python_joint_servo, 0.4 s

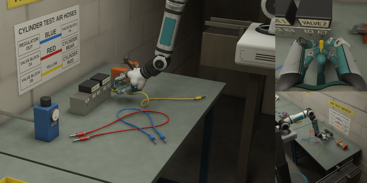R joints 10 71 98 -14 -38 148, 705 -68 52, 75 3 -66, -51 -61 -61, 23, tips 0 -28 146, 27 -9 147, 7 6 145, 12 -17 93, -8 -5 145. Torso joints 912. Base. Camera -55 1714 826, 33 -87 -37, -93 -37 3
arm.servo_j([0.166, 1.235, 1.716, -0.249, -0.668, 2.576])
arm.gripper.move(0.023)
arm.move_thumb(0.000, -0.028, 0.146)
arm.move_index(0.027, -0.009, 0.147)
arm.move_middle(0.007, 0.006, 0.145)
arm.move_ring(0.012, -0.017, 0.093)
arm.move_little(-0.008, -0.005, 0.145)
torso.move(0.912)
base.move(0.000, 0.000, 0.000)

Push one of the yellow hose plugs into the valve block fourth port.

arm.servo_j([0.162, 1.239, 1.670, -0.257, -0.629, 2.591])
arm.gripper.move(0.022)
arm.move_middle(-0.005, -0.005, 0.134)
arm.move_little(0.008, 0.004, 0.133)
